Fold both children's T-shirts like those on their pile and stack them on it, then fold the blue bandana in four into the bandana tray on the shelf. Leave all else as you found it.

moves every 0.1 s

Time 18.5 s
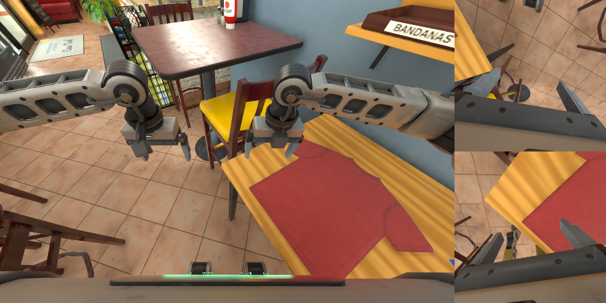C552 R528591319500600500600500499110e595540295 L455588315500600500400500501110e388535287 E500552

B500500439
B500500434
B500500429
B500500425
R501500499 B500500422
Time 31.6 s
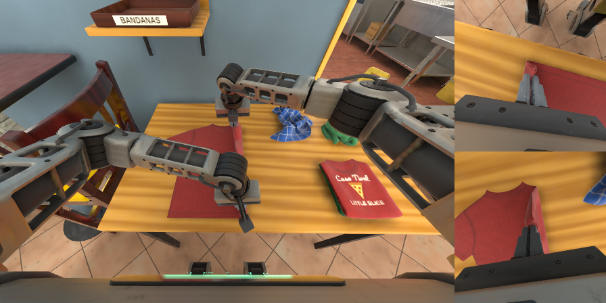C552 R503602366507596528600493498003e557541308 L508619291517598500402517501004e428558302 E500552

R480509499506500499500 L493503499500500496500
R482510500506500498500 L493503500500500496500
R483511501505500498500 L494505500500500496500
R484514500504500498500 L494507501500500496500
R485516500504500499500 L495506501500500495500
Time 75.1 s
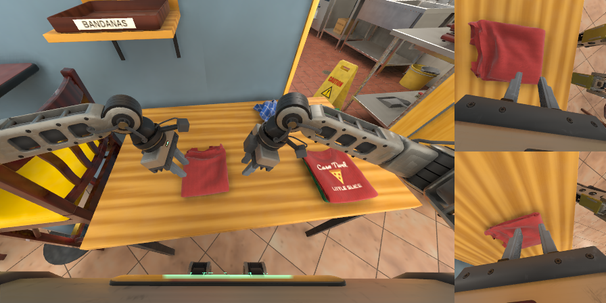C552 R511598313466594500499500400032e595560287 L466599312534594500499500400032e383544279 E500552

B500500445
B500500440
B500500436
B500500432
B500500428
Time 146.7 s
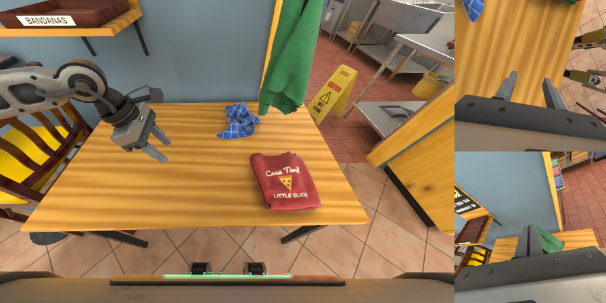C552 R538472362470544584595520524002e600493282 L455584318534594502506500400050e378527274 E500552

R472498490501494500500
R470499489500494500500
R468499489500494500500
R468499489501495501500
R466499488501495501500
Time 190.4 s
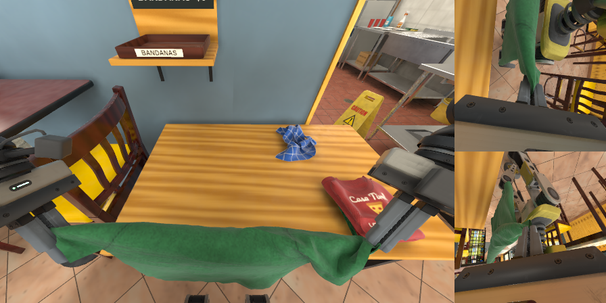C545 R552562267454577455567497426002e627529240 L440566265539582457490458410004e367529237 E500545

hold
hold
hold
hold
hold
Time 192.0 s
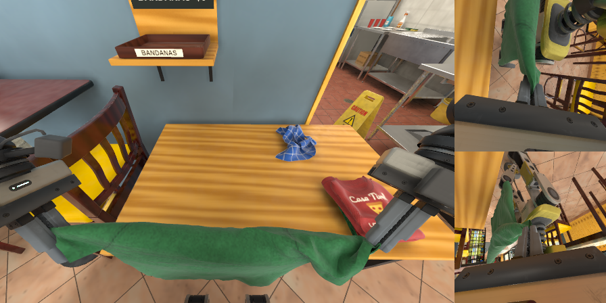C545 R552562267454577455567497426002e627529240 L440566265539582457490458410004e367529237 E500545

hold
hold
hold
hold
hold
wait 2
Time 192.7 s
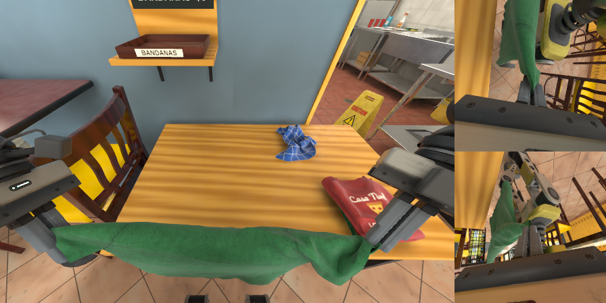C545 R552562267454577455567497426002e627529240 L440566265539582457490458410004e367529237 E500545

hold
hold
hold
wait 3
Le501499500
hold
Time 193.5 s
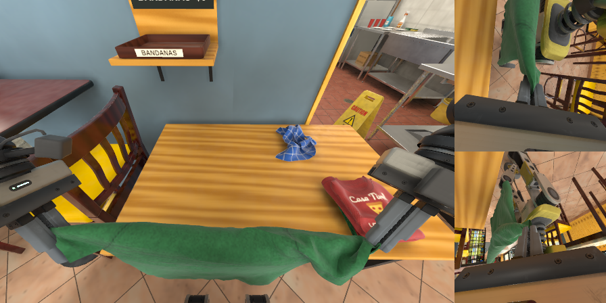C545 R552563267454577455567497426002e627529240 L440566265539582457490458410004e367529237 E500545

Le501499500
Le501500500
Le501500500
Le500500500
Le501500500
Le501500500
Le501500500
Le501500500
Le500500500
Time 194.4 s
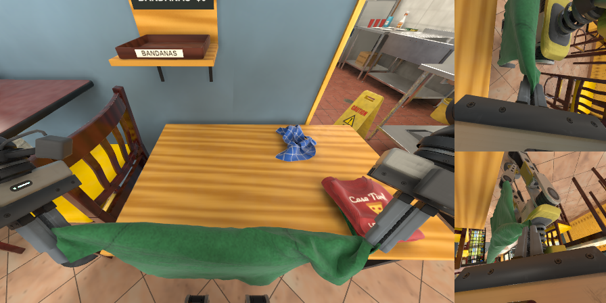C545 R552563267454577455567497426002e627529240 L440566265539582457490458410004e367529237 E500545

Le501500500
Le506445494
Le510428493
Le513419497
L500499501
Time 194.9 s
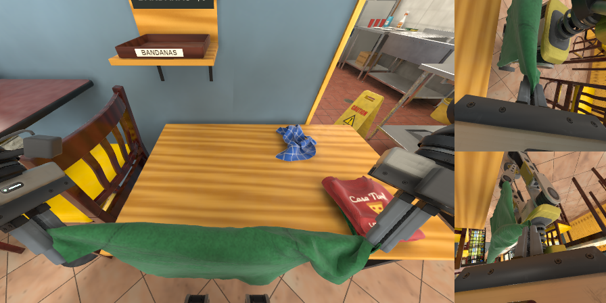C545 R552562267454577455567497426002e627529241 L439566264545580460494458409004e367524232 E500545

hold
hold
hold
hold
hold
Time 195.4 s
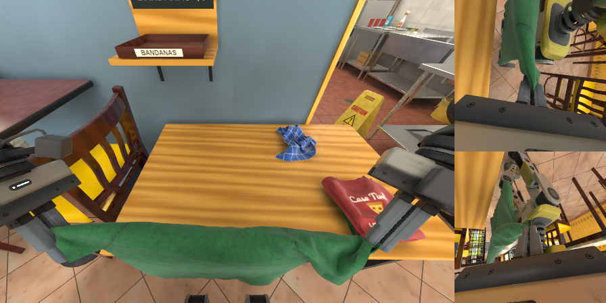C545 R552562267454577455567497426002e627529240 L440566265539582457490458410004e370507236 E500545

R500505502502499499500 L499506503502499501500
R500510505504499498500 L500512506503499502500
R500514508505499497500 L500514509504500503500
R501515509505499497500 L499515510504500503500
R500515511506499497500 L499517511505500503500
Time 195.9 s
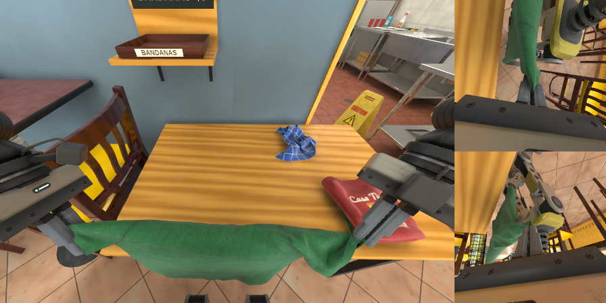C545 R552569270458582460568500427002e627529242 L439573269535586463492463408004e370509239 E500545

R500516512507499497500 L499518513506499504500
R500517513508499497500 L499518515506499504500
R500517514508499496500 L500518516506500504500
R500517516508499496500e499499510 L500518518506500505500
R500518518508499496500e499499511 L500518519507500505500
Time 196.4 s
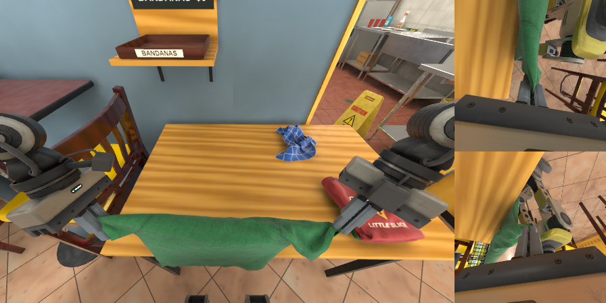C545 R552578278465589472570505429002e626530247 L439583277528592472495473404004e373506248 E500545

R500517519509499496500e499500511 L499517520508499505500
R500516518509498496500e498502510 L498515522508499505500
R500514520509498496500e498501511 L498514524508499504500
R500514522509499496500 L498515526509499504500
R500513525509499497500 L498514528510499505500
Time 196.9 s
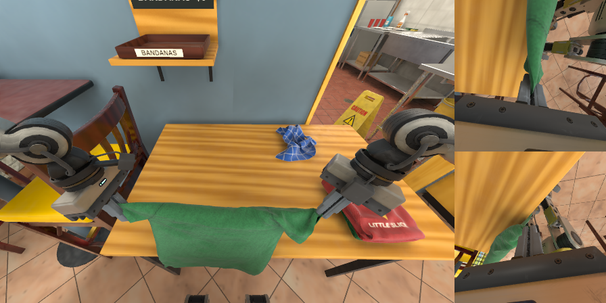C545 R552586289472595486573511432002e625530253 L438591290520597487498487401004e378500259 E500545

R501512527509498497500 L499513530510500505500
R501512529509498497500 L500512531509500505500
R500511529509499497500 L499511531509499505500
R500510528509499497500 L498510530510499505500
R500508527509498497500 L498509529510499504500
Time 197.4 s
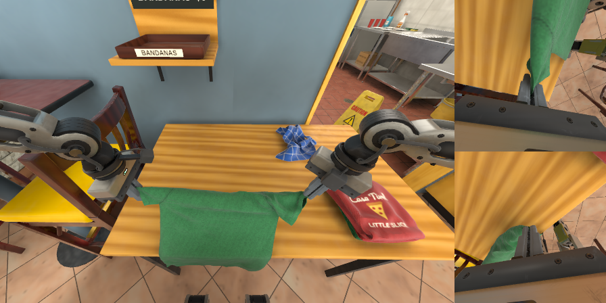C545 R552593305478597501576518437002e622532261 L438598306511599505499505400004e386496271 E500545

R500507525508498498500 L499507527508499503500
R501507524506498498500 L499506526506500503500
R501507523504498498500e494499512 L500505525506500503500e508504513
R500506522504498499500 L500505523505499503500e503509511
R500504521504498499500 L500505521505499502500e504508510
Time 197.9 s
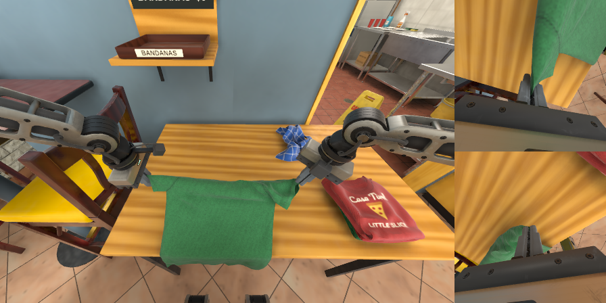C545 R552596317480598509579522442002e619533267 L438601320505599515500515401004e392498279 E500545

R500504520504498499500 L500505520505500502500e507504510
R501504519504499499500 L500503520505500502500
R501504518503499499500 L499503518504500502500
R500503516503499499500 L499502517504500502500e504505507
R500503515503499499500 L499502516504500501500e501508505
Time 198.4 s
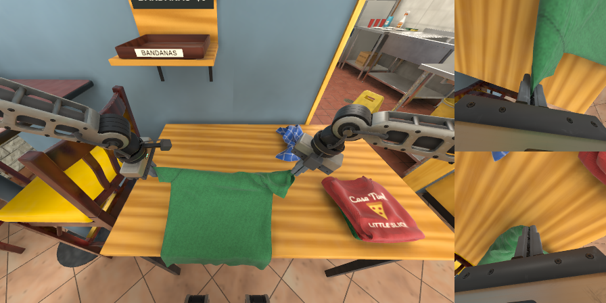C545 R552598327482597515580523445002e617533272 L437603330501597523499523403004e395500284 E500545

R500503513503498499500 L499502514503499501500e499508504
R500502510 L499501512502499501500e499507503
R500501506 L499500507502500501500e499504501
R500500502501500500500
hold
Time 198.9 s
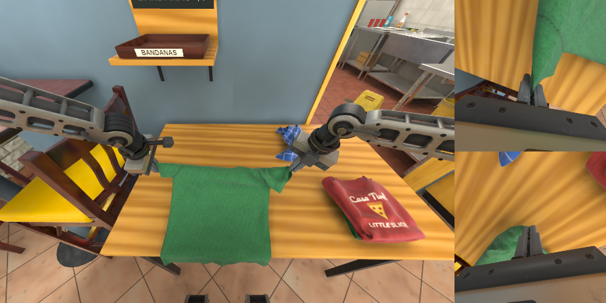C545 R552599331482597517581524447002e615534274 L437603334500596526499526404004e395502285 E500545

hold
hold
hold
hold
hold
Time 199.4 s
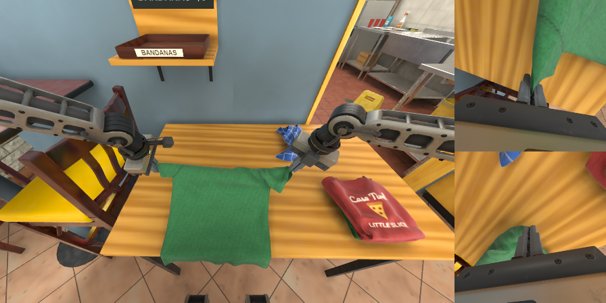C545 R552599331482597517581524447002e615534274 L437603334500596526499526404004e395502285 E500545

hold
hold
hold
hold
hold
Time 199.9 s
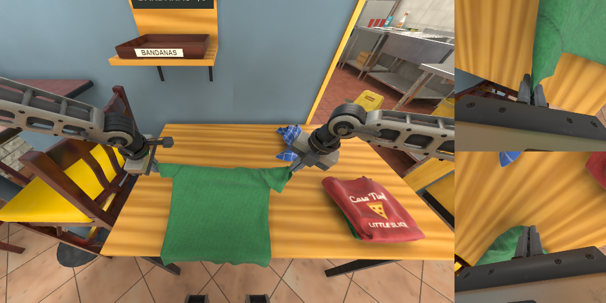C545 R552599331482597517581524447002e615534274 L437603334500596526499526404004e395502285 E500545

hold
hold
hold
hold
hold
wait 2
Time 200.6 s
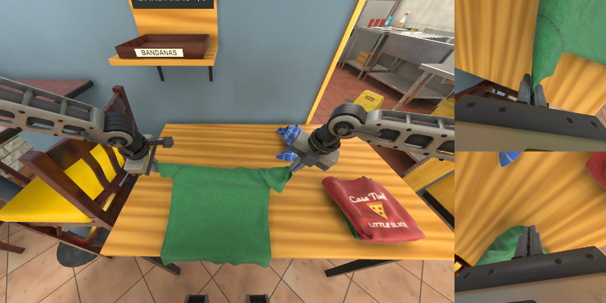C545 R552599331482597517581524447002e615534274 L437603334500596526499526404004e395502285 E500545

hold
hold
hold
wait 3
R500499500 L500499500
Re500502500 Le499502498
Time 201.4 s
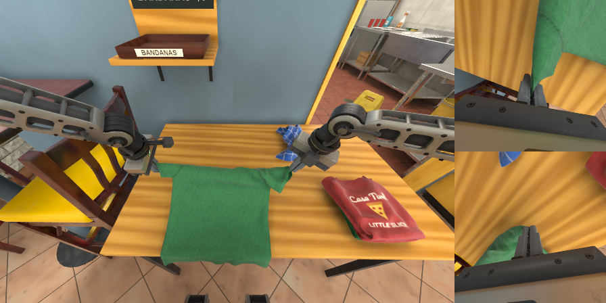C545 R552599331482597517581524447002e615534274 L437603334500596526499526404004e395502285 E500545

Re500505500 Le498505496
Re501508500 Le498507494
Re501510499 Le497508493
R500499500e501511499 Le497509492
Re500512500 Le497510491
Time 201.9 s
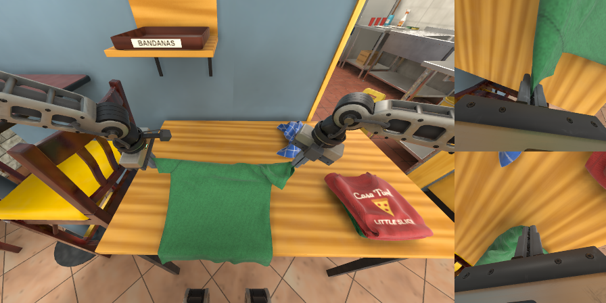C545 R552592331482597517581524447002e616531274 L437596334500596526500526404004e393499282 E500545

Re500514500 Le497512491
Re500514500 Le497512491
Re500513500 Le497513491
Re500513500 Le497514491
Re499514501 Le497514491
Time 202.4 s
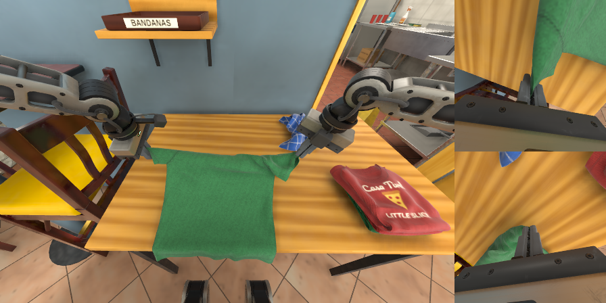C545 R552580331482597517581524447002e616528274 L437585334500596526499526404004e392495277 E500545

Re499513501 Le498513492
Re499511501 Le499511494
Re499509501 Le499510495
R500501500e499507501 L500501500e499508497
Re499505501 Le500506498
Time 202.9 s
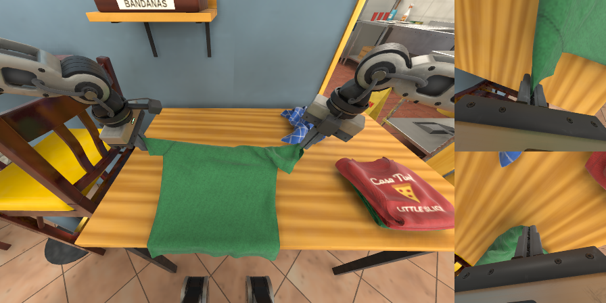C545 R552572331482597517581524447002e616525274 L437577334500596526499526404004e391492274 E500545

hold
hold
hold
hold
hold
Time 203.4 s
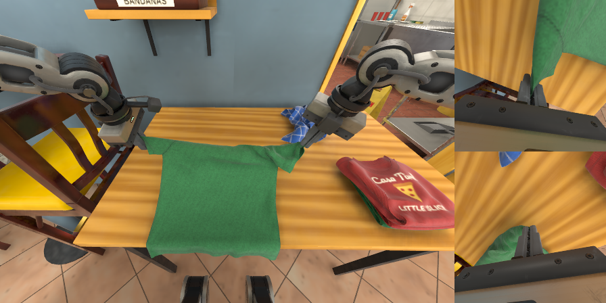C545 R552571331482597517581524447002e616524274 L437576334500596526499526404004e391492273 E500545

R500501500 L500501500
R500505500 L500504499500500499500
R500509500 L500507499499500498500
R500510499 L500510498499500498500
R500510497 L500511497500501498500
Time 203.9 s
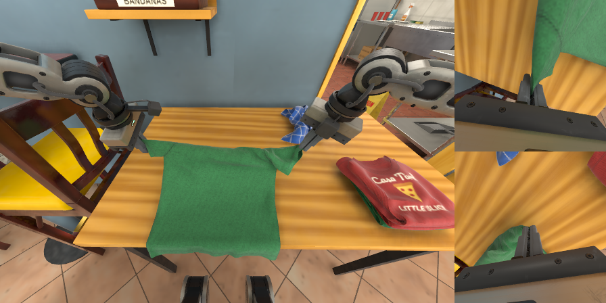C545 R552575330482597517581524447002e616526274 L437579333502597525500525403004e390493274 E500545

R500510496 L500511495500501497500
R500510495500500499500 L500510494500500497500
R500509494 L501510492499500497500
R500508492 L501509490498500498500
R500507489 L500508488498501498500
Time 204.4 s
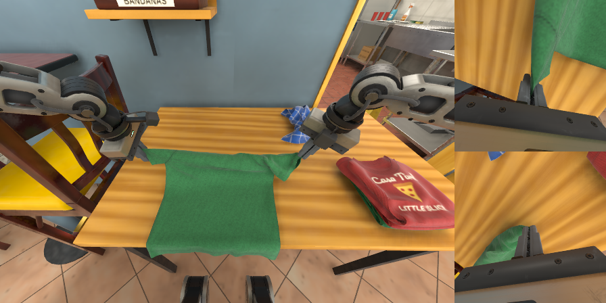C545 R552580327483597517581524447002e617527272 L437584329507597524500524403004e387496273 E500545

R500507487 L501507486497501497500
R501507485 L501506485497500497500
R501507484 L500506484497500497500
R500507484 L500507483497501497500
R499507484 L501508483497501497500
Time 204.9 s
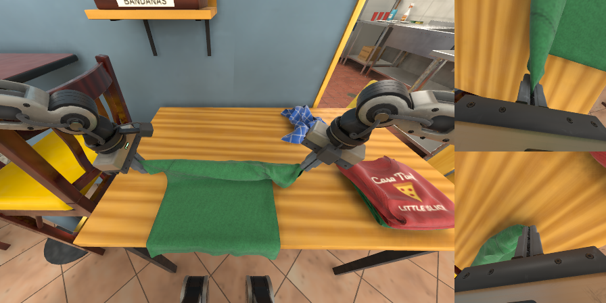C545 R552583319483597517582524447002e620529267 L438588320513597518500518402004e383499269 E500545

R499508485499500500500 L501508485497500498500
R500510486498500500500 L501509486497500499500
R501511487498499500500 L501510486498500499500
R500510488498499500500 L501511487498500499500
R500510489497500500500 L500510488497500499500
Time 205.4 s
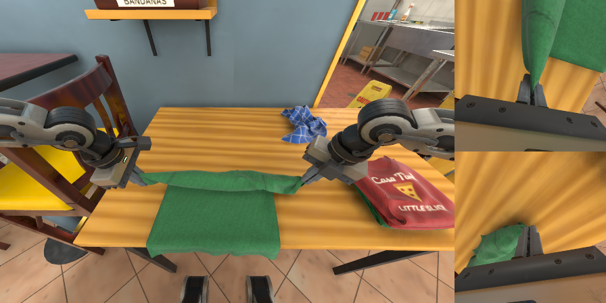C545 R552589312483598514582522447002e621530264 L438593313515598514501514401004e381502268 E500545

R500511490497500500500 L500511488497501499500
R500511490498500500500 L500511489498501499500
R499510491498500500500 L500510490498500499500e495509498
R500509492498500500500 L499509492498500499500e496508498
R500509492498499500500 L499508493498500499500
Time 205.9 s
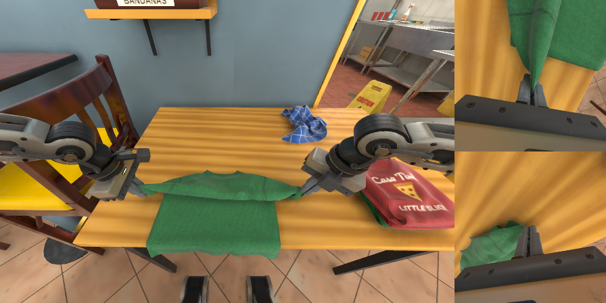C545 R552594307483598510582520446002e622532263 L438598308517598510500510400004e380505267 E500545

R500508493 L500507493
R500506495499500500500 L500507494499500500500
R500504498
hold
L500500500
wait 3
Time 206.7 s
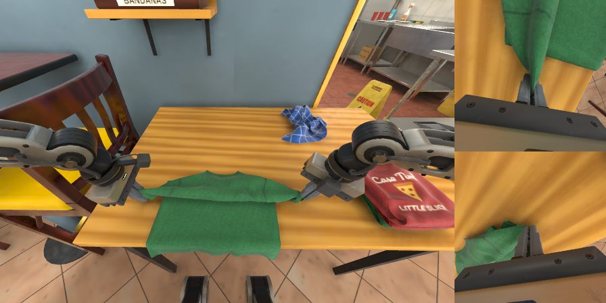C545 R552596305483598509582519446002e622533262 L438601306517598508500509400004e379506267 E500545

R500500503 L500500504501500500500
R500500507 L500500508502500500500
R501500510501500500500 L500501511502500500500
R501500510 L501501512503500500500
R500501512501500500500 L500500513504500500500
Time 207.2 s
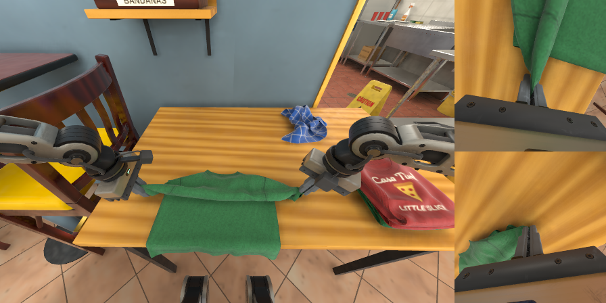C545 R552596309483598509582519446002e621533264 L438601311517598513500513401004e380506269 E500545

R500501513502500500500 L500500514504499500500
R501501515e497496507 L500500516504499501500
R501501515502500500500e496498507 L500500518504500501500
R500500516e496499508 L500501518505500500500
R500500516502500500500 L500501518505499500500
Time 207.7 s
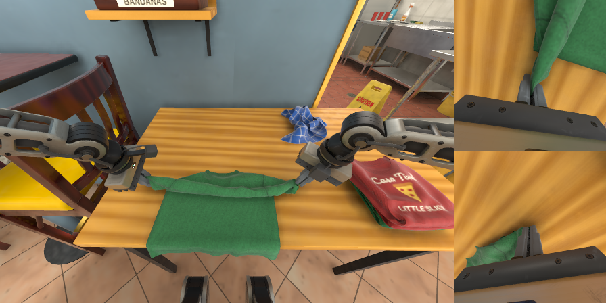C545 R552597317483598512582521447002e619533268 L438602320516597520501521402004e383505273 E500545

R500500517 L500500518505499501500
R501499518 L499499519506500501500
R500500518501500500500 L499499519506500500500
R500500517502501500500 L499499519506499500500
R500500517 L501499519506499500500
